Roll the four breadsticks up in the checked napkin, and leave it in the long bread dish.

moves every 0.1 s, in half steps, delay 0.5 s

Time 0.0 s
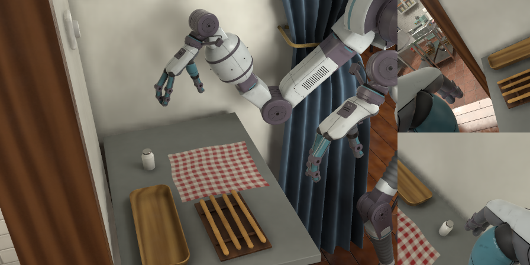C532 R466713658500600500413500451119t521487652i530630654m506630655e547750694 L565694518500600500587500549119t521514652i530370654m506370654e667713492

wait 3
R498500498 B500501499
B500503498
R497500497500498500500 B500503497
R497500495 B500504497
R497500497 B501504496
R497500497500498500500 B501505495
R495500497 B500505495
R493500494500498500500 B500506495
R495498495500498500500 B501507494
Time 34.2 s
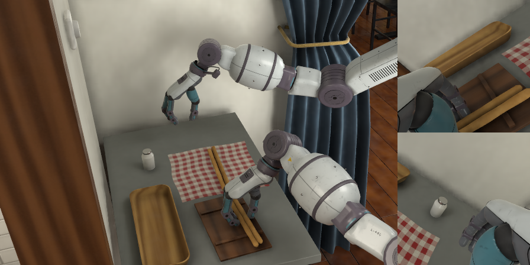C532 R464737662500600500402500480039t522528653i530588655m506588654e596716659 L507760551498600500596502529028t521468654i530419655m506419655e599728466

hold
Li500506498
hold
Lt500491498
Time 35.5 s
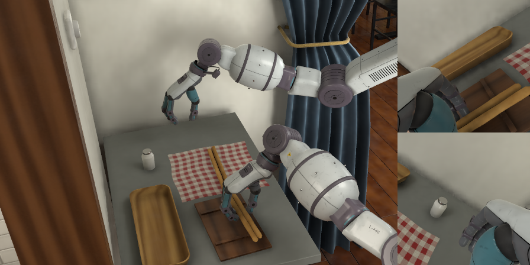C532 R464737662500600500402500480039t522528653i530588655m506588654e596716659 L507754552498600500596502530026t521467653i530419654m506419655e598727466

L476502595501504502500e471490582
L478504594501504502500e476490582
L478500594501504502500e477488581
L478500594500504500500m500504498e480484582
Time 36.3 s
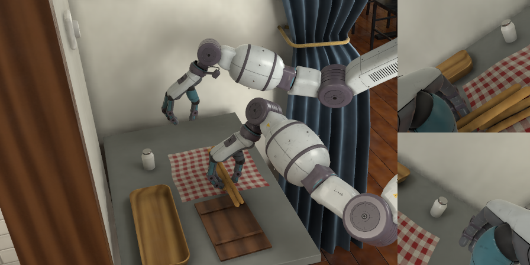C532 R464737662500600500402500480039t522528653i530588655m506588654e596716659 L498752589498600499597502524026t521467653i530419654m506419655e584723496

L486498554
L492502531503502501500
L496500512
hold
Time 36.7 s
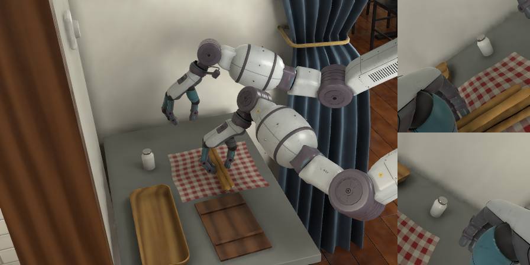C532 R464738662500600500402500480039t522528653i530588655m506588654e596716659 L493753609499600499598501521026t521467653i530420654m506420654e579719515

hold
hold
Lt499491498
hold
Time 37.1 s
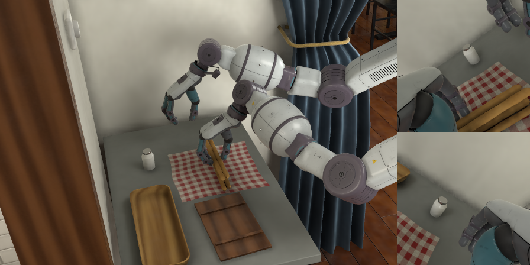C532 R464737662500600500402500480039t522528653i530588655m506588654e596716659 L490753620499600499598502520026t521467653i530420654m506420654e578715527

hold
hold
hold
hold
Lt501491499
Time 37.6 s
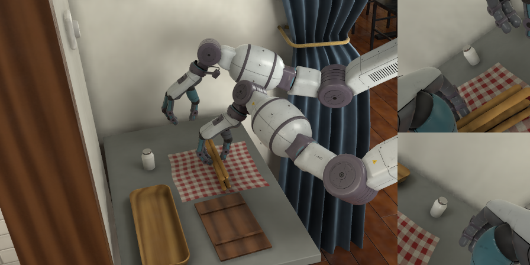C532 R464737662500600500402500480039t522528653i530588655m506588654e596716659 L490753620498600500598502520026t521467653i530420654m506420654e578715527

hold
Lt501490498
hold
hold
Lt500491498
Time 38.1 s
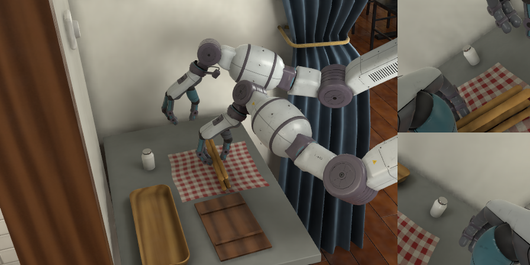C532 R464737662500600500402500480039t522528653i530588655m506588654e596716659 L490753619498600500598502520026t520467653i530420654m506419654e578715527

hold
hold
hold
Lm500504499
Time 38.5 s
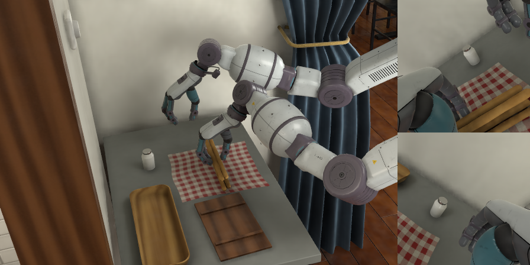C532 R464737662500600500402500480039t522528653i530588655m506588654e596716659 L490753619498600500598502520026t521467653i530420654m506419654e578715527

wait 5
Lt501490498
hold
hold
Lt501491498
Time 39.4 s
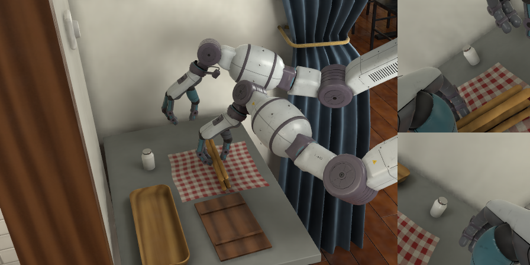C532 R464737662500600500402500480039t522528653i530588655m506588654e596716659 L490753619498600500598502520026t520467653i530420654m505419655e578715527

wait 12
Lt500490498
hold
hold
hold
hold
hold
hold
hold
hold
hold
hold
hold
Lt501490498
hold
hold
hold
hold
hold
hold
hold
hold
hold
hold
hold
L498512501
L497526503
L498532505
L498526505
L501514502
hold
Lt501491498
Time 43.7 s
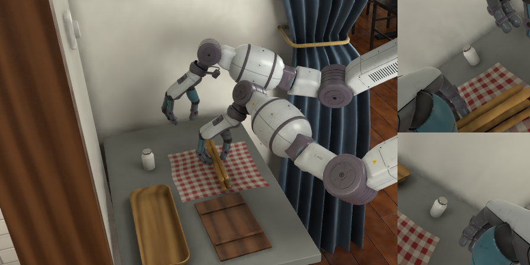C532 R464737662500600500402500480039t522528653i530588655m506588654e596716659 L490754619498600500598502520027t521467653i530420654m505419655e578716527

L500502500
hold
hold
hold
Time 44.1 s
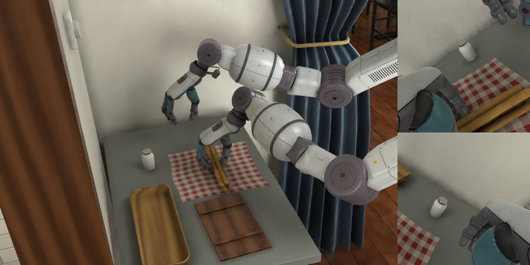C532 R464737662500600500402500480039t522528653i530588655m506588654e596716659 L489759620498600500598502520026t521467653i530420654m505419655e580717528

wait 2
L500504500m501503499
L500506500t500496499i500502499m500501499
Lt500501500i500499500m499500500
Lm500499500
Lt500501500i500499500m500499500
L497502499i500499500m500499500
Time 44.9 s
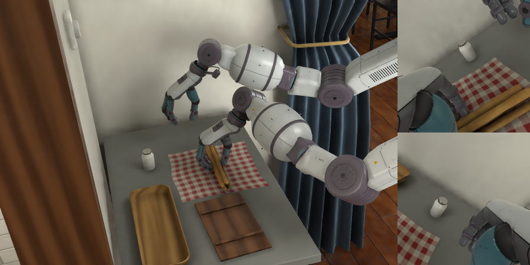C532 R464737662500600500402500480039t522528653i530588655m506588654e596716659 L490759620498600500598502520027t521467653i530420654m505420655e580717528

L497490499t500501500i500498500m500498500
R503500501 L499474498t501505500i500495500m500494500
R516504503 L506464498t501504500e490488491
R536512504 L516462492t501502500i500496500
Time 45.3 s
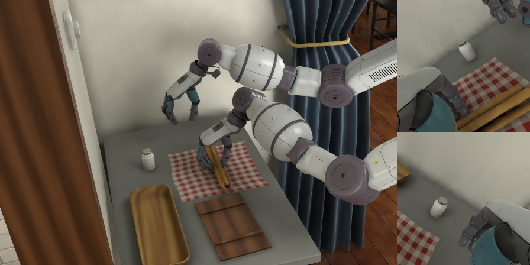C532 R464737662500600500402500480039t522528653i530588655m506588654e596716659 L490759620498600500598502520029t520469653i530419654m505419655e580717528

R560518507501502502500 L535472480
R580522508 L556486468
R592526499 L574496459499500498500
R598528488 L581498454e523534442
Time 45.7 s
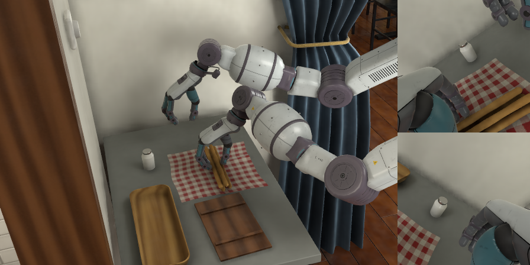C532 R464737662500600500402500480039t522528653i530588655m506588654e596716659 L489757620498600500598502520033t520470653i530416654m505416655e579717528

R602528481 L585502453e525532441
R600528475 L584506455499500496500e528532444
R596528472 L574518463e530532456
R589528470 L556528472e528526468
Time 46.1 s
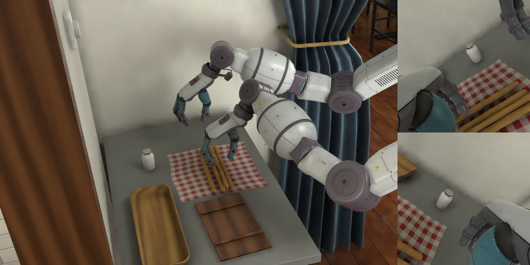C532 R476741663499600501402499481039t522528653i530588655m506588654e607726662 L497751616498600500598502519039t521472653i530412654m505412655e580719521

R570534469 L530538484e521520481
R546540468 L508536493e512512491
R523542470 L499526498
R509534477
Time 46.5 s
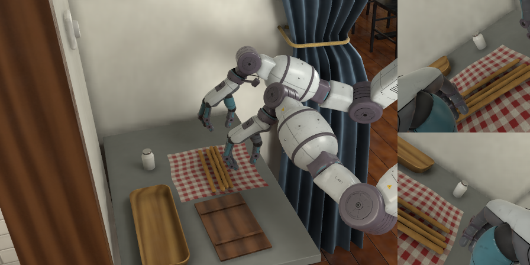C532 R498747660498600501402498481039t522528653i530588655m506588654e626739665 L515751606498600500598502519039t521472653i530412654m505412655e586727508

R503518486
hold
hold
hold
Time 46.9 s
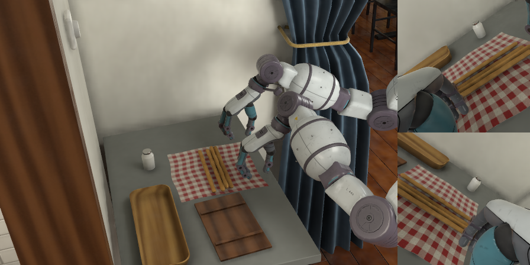C532 R513754653498600501402499481039t522528653i530588655m506588654e641747664 L523758602499600500598501519039t521472653i530412654m505412655e591732503

R498502501 L497502499
R489510498 L493506498
R481516496 L488510496
R488516496 L490512497
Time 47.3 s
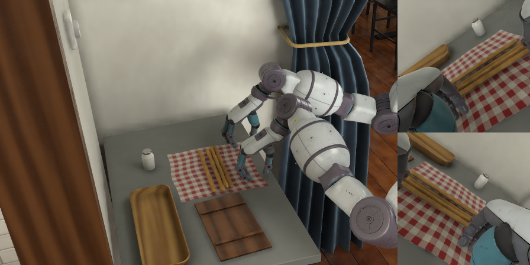C532 R514758650499600500402499481039t522528653i530588655m506588654e643749662 L522759602499600500598501520039t521472653i530412654m505412655e591732503

R496510500 L496510500
R501508502 L501506502
L501504502
R500506500 L500504500
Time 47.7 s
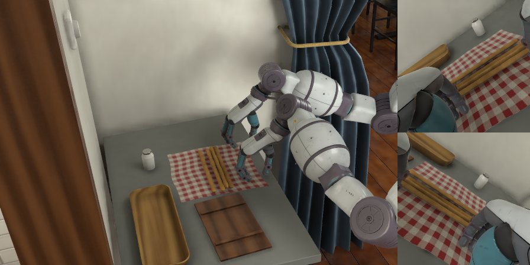C532 R514759650499600500402499481039t522528653i530588655m506588654e643749662 L522759602499600500598501519039t521472653i530412654m505412655e591732503

R500506500 L499506498
hold
Rt500499500
hold
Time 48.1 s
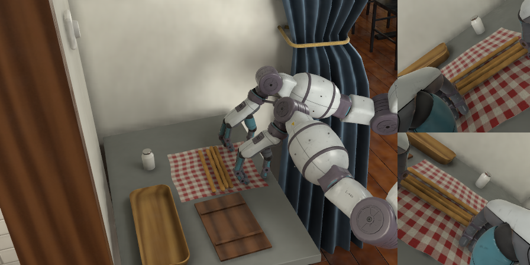C532 R512762649499600500402500481039t522528653i530588655m506588654e642749661 L521761602499600500598501520039t521472653i530412654m505412655e591732503

Ri500499500
Rt500501500i500498500m500499500 Lt500497500i500501500m500502500
R503506501t500504500i500494500m500495500 L501504502t500494500i500504500m500506500
R505504502 L504504500
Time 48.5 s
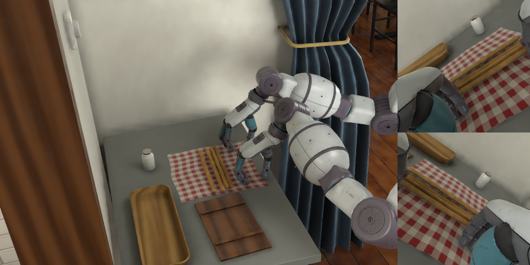C532 R512762649499600500402499481039t521529653i530588655m506588654e642749661 L521762602499600500598501520039t522472653i530412654m505412655e592732503

R507504502t500504500i500494500m500495500 L504504500i500504500m500506500
R507506502t500504500i500494500m500495500 L504504500t500495500i500504500m500506500
R505504502t500503500i500494500m500495500 L505504502t500495500i500504500m500506500
R505504502t500503500i500494499m500495500 L507504502i500504500m500506500
R507504502t500503500i500493499m500495500 L507504502t500495500i500504500m500506500
R507504502t500503500i500494500m500495500 L505504502t500495500i500504500m500506500
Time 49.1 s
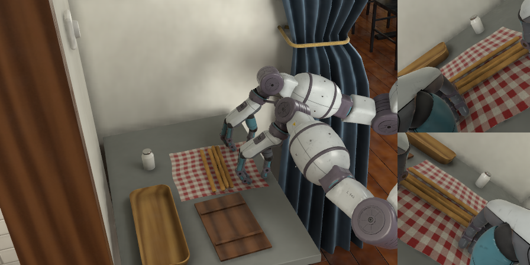C532 R513762649499600500402499481031t521532653i530584655m506584654e643749661 L522762602500600500598500519031t522468653i530416654m505417655e592732503

R507504502t500502500m500495500 L507504502t500496500i500504500m500506500
R507504502t500502501i500495500m500495500 L507504502t500495500i500504500m500506500
R506506500t500503501i500494500m500495500 L507504502t500495500i500504500m500506500
R506506500t500504500i500494500m500495500 L507504502t500496500i500504500m500506499
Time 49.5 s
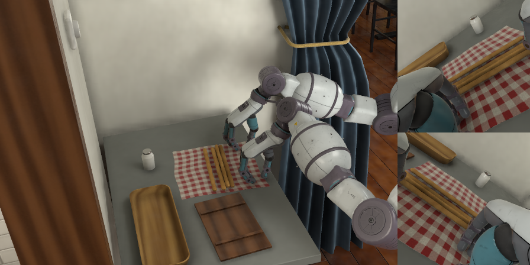C532 R514762650499600500402499481021t522537653i530577655m506578654e644749662 L523762602499600500598501520021t522464653i530420654m505424655e592733503

R506506500t500505500i500494500m500495500 L506506500t500495500i500505500m500506499
R506506500t500505500i500493500m500495500 L504506500t500496500i500505500m500505500
Ri500493499m500495500 Lt500496500i500505500
Rt500505500m500495500 Lt500496500i500505500
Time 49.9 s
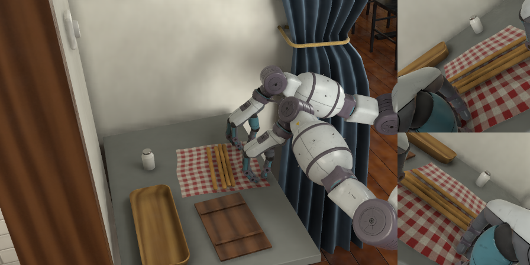C532 R515762650499600500402499481011t522540653i530572655m506572654e645750662 L524762603499600500598501520009t522458653i530425654m505432655e593733503

Rt500505500m500495500 Lt500495500i500505500
R498504501t500505500 Lt500495500i500505500
Rt500507499 Lt500493499i500506499
Rt500508499 L497506499t500492497i500506498m501503498
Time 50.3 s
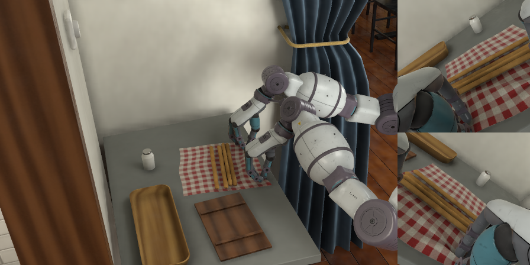C532 R517762650499600500402499481000t521546653i530565655m506566655e646750662 L526762603499600500598501520000t522452653i530431655m505438655e593734503

Rt501509497i500493498m500498499 Lt502480493i499513495m501506497
R497506499500498500500t502520493i499486495m500494497 Lt503469487i499519491m501509495
Rt503530487i498479491m501490495 Lt504468486i499521491m501509495
Rt504532486i498478490m501491495 Li499521490
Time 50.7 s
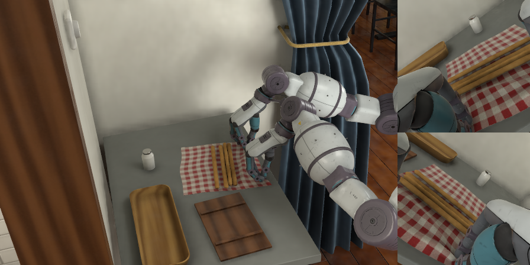C532 R517762650499600500402499481000t521548654i530563655m506561655e646750662 L526762603499600500598501519000t522451654i530435655m505439655e593734503

hold
R500504500
hold
hold
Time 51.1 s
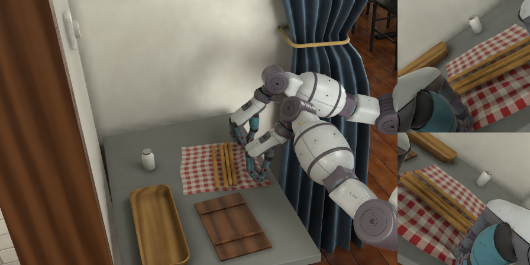C532 R517762650499600500402500480000t520551653i530562655m506559654e646750663 L526762603499600500598501520000t521447653i531436655m506441654e593734503

L499498498499500498500t504477490i501514494m500503497
L499492498500500496500t502499497i501497498m499493499
L498488501500500496500t501516500i501484500m499480501
L498490501t500524501i500481501m500478502
L496496501t500523502i500481501m500484501
L494500500m500488500
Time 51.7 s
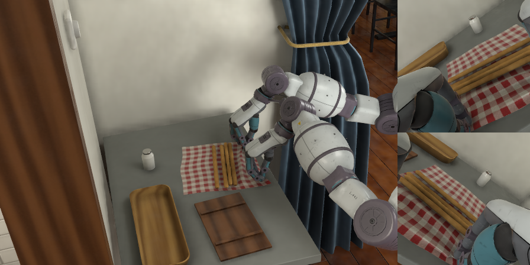C532 R517762650499600500402499480000t520553653i531561654m506558654e646750663 L525762603499600500598501520000t520447653i528436655m507441654e593734503

hold
L496502500t500502500
L497502499m500498500
hold
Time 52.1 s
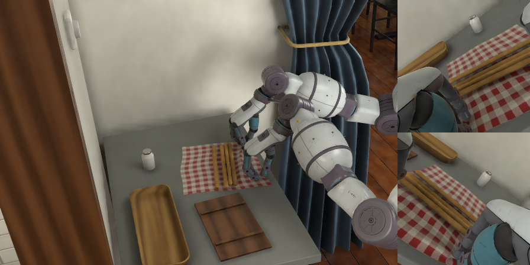C532 R517762650499600500402499480000t520553653i531561654m506558654e646750663 L525760603501600500598499519014t522458653i530423655m506425654e593733504

hold
hold
L500504500
L500508500
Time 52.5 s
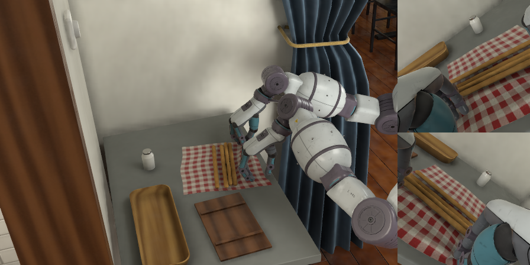C532 R517762650499600500402499480000t520553653i531561654m506558654e646750663 L524760603501600500598499520038t521471653i530413655m506413654e592733504

L498510501
L498508501
L500508500
L500508500
L500506500
hold
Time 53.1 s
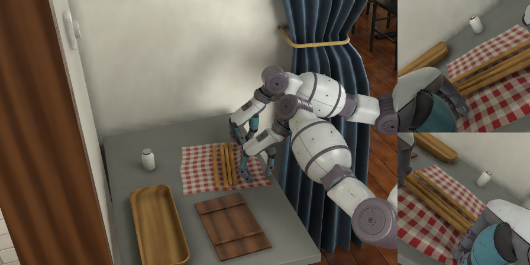C532 R517762650499600500402499480000t520553653i531561654m506558654e646750663 L524760603501600500598499520038t521472653i530412655m506412654e593733504

hold
L500506500
hold
L502508499500500500500i500499500
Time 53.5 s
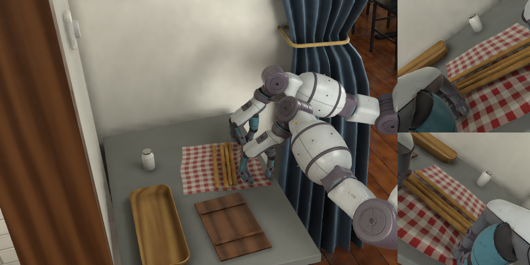C532 R517762650499600500402499480000t520553653i531561654m506558654e646750663 L524762603501600500598499520038t521472653i530413655m506412654e593734504

hold
hold
L500508500
Lt500501500
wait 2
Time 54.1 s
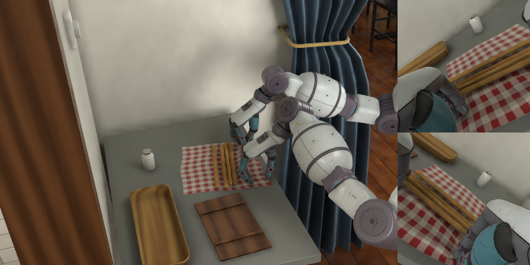C532 R517762650499600500402499480000t520553653i531561654m506558654e646750663 L524762603500600501598500520038t521471653i530412655m506412654e593734503

Lt500498500i500502500m500502500
L503508501t500495500i500505500m500505500
L507508502
L507508502t500495500i500505500m500505500
L507508502t500495500i500505500m500505500
L507508502t500496500i500505500m500505500
L507510502t500496500i500506500m500505500
L507508502t500496500i500506500m500505500
L509508501t500496500i500506500m500505500
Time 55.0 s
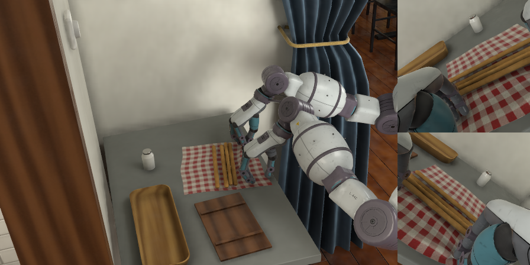C532 R517762650499600500402499480000t520553653i531561654m506558654e646750663 L525762603500600501598500520032t521468653i530415655m506416654e594734503

L507508502t500496500i500506500m500505500
Lt500496500i500506500m500505500
Lt500496500i500507500m500505500
Lt500495500i500507500m500505500
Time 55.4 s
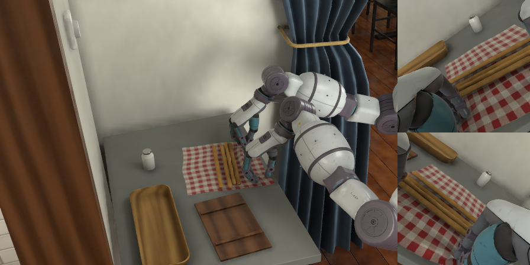C532 R517762650499600500402499480000t520553653i531561654m506558654e646750663 L526762603500600501598500520022t521464653i530420655m506422654e594735504

Lt500495500i500507499m500505500
Lt500495500i500507499m500505500
Lt500495500i500507499m500505500
Lt500495500m500505500
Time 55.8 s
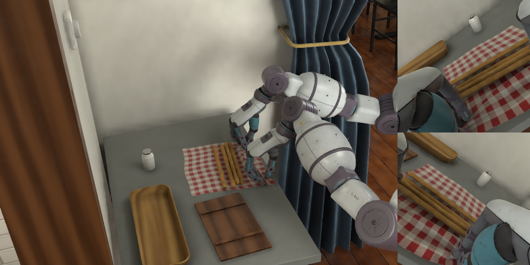C532 R517762650499600500402499480000t520553653i531561654m506558654e646750663 L527762603500600501598500520011t521459653i530426655m506428654e595735504

L500508500t500494500i500505499
Lt501490497i500508498m500503499
Lt502478492i499517494m501507497
Lt503467485i498525489m501511494
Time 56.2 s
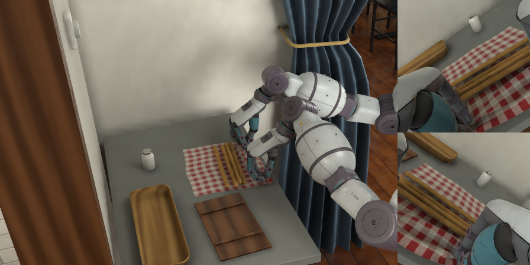C532 R517762650499600500402499480000t520553653i531561654m506558654e646750663 L527762603500600501598500520000t521454653i530434655m506434655e595735504

Lt504466485i498524489
hold
hold
hold
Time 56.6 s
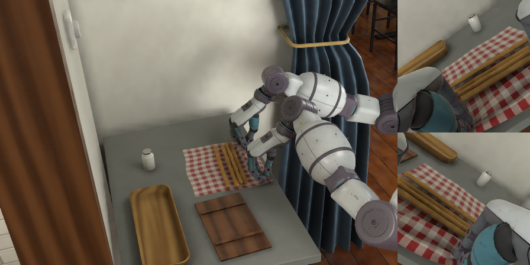C532 R517762650499600500402499480000t520553653i531561654m506558654e646750663 L528762603501600501598499520000t522452655i530435656m506439655e595735504

R498494501 L497498499
R498486501 L497488499
R498480501499500498500 L496480500
R500480500 L498478501
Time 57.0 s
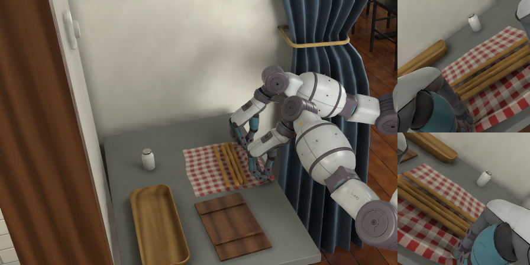C532 R517762650499600500402499480000t520553653i531561654m506558654e646750663 L528762603501600501598499520000t522451654i531436655m505442653e595735504

R500488500 L500488500498500501500
hold
hold
Rt502498501i499503500m500506501
R500500500
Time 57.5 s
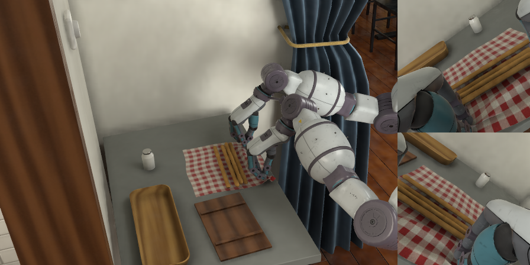C532 R517759650500600500402500480000t520553653i531561654m506558654e645749663 L527759603501600500598499519000t522451654i531436655m505442653e594734504

Ri499502500
Rt502502499i499497499m500502500
Rt502508497i499493497m500499499
Rt502510497i499492497m500497499
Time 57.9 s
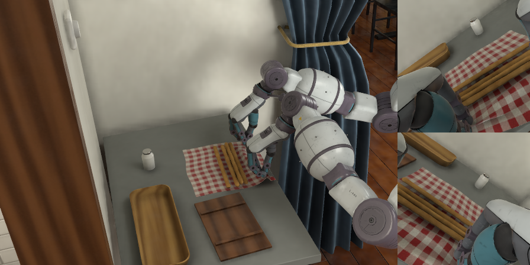C532 R517757650500600500402500480000t520553653i531561654m506558654e644749664 L527758603500600500598500520000t522451654i531436655m505442653e593734504

Rt503513495i499490496m500496498 L500500500
Rt503514495i499489496
Rt503510497i499492497m501498499
Rt503511496i499491496m501497498
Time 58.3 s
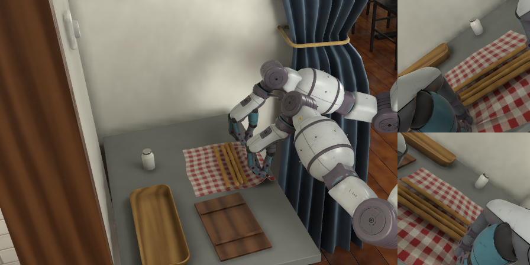C532 R517757650500600500402500480000t520553653i530565655m506563654e644748664 L527758603500600500598500520000t522451654i531436655m505442653e593734504

Rt503510497i500492497m501498499
Rt503512496i500491496m500497498
Rt504515495i500489496m500496498
Rt503514495
hold
Rt503510497i498491497m500497499
Rt503509497
Rt503508497i499493497m500498499
Rt502503499i500496498m500499500
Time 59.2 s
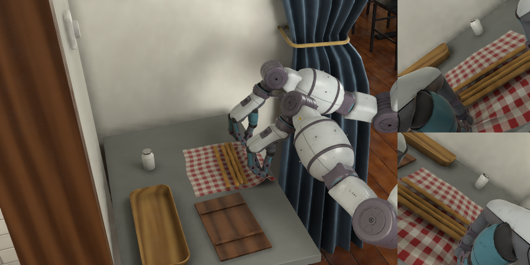C532 R517757650500600500402500480000t520555652i531565655m506563654e644748664 L527758603500600500598500520000t522451654i531436655m505442653e593734504

Rt503504498i500495498
Rt503511496i499491496m501497498
Ri499491497m501497498
Rt504518493i499487494m501495497
Rt504521492i499484494m500494497
Rt504519492i499486494
Ri499486494
Rt504513496i499490496m501497499
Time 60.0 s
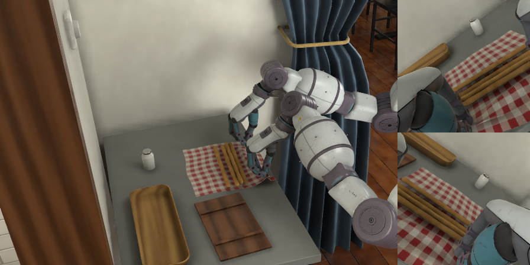C532 R517757650500600500402500480000t520553652i530564655m506563654e644749664 L527758603500600500598500520000t522451654i531436655m505442653e593734504

Rt504515494i499488495m501496498
Rt504516494
Rt503511496i500491496m500497498
Rt504514495i500489496m500496498
hold
Rt504516494i499488495
Rt503512496i499490496m501497498
Rt503511496i499491496
Rt504513495i499490496
Rt504515494i499489495m500496498
Rt504518493i498487494m500494497
